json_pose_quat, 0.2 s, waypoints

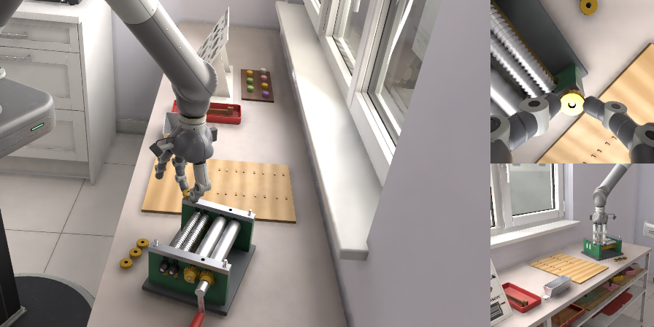R 479 237 151, 0 0 -100, -88 47 0, 22, tips 0 -24 176, 30 94 176, 0 22 177, -30 95 176. Base. Camera 961 -597 858, -32 78 -54, 89 44 10
{"arm": {"position": [0.479, 0.237, 0.151], "rotation": [0.001, -0.514, 0.858, -0.001], "gripper": 0.022, "thumb": [0.000, -0.024, 0.176], "index": [0.030, 0.094, 0.176], "middle": [0.000, 0.022, 0.177], "ring": [-0.030, 0.095, 0.176]}, "base": [0.000, 0.000, 0.000]}

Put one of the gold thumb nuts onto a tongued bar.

{"arm": {"rotation": [0.001, -0.304, 0.953, -0.001], "gripper": 0.007, "thumb": [0.000, -0.015, 0.173], "middle": [0.000, 0.009, 0.173]}}
